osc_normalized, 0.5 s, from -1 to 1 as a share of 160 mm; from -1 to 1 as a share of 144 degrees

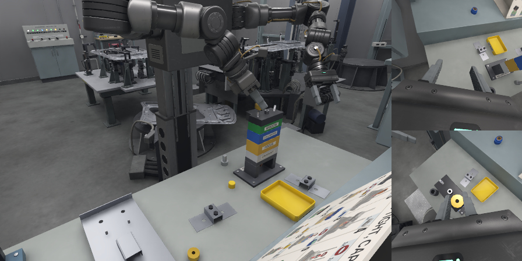R 532 -110 275, 32 52 -79, 85 -53 0, 27. L 582 235 218, 62 -36 -70, -50 -86 0, 66. Base. Camera 953 -681 528, -71 54 -45, 61 79 -2

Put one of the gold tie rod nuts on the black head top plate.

[0.006, -0.014, -0.065, 0.000, 0.000, 0.000, 0.66, 0.000, 0.000, 0.000, 0.000, 0.000, 0.000, -0.20, 0.000, 0.000, 0.000]
